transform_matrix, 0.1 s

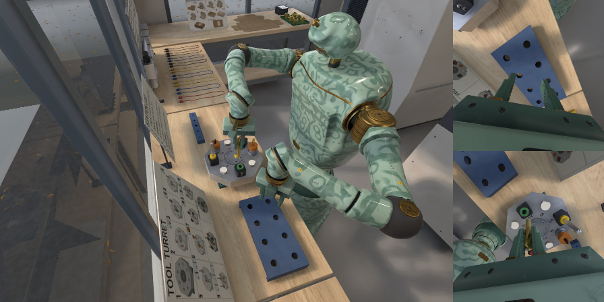R 474 68 1022, 0 -1 -100, 94 -35 0, 13. L 431 287 959, 1 0 -100, -71 70 -1, 52. Base. Camera 674 628 1621, -18 -66 -73, -96 29 -3
right matrix: 0.347 0.938 0.002 0.474 0.938 -0.347 -0.006 0.068 -0.005 0.004 -1.000 1.022; gripper: 0.013
left matrix: -0.703 -0.711 0.006 0.431 -0.711 0.703 -0.001 0.287 -0.003 -0.005 -1.000 0.959; gripper: 0.052
base: 0.000 0.000 0.000

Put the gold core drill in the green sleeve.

right matrix: 0.348 0.938 0.006 0.471 0.938 -0.348 0.001 0.083 0.003 0.006 -1.000 1.000; gripper: 0.000
left matrix: -0.703 -0.711 0.006 0.431 -0.711 0.703 -0.002 0.286 -0.003 -0.006 -1.000 0.959
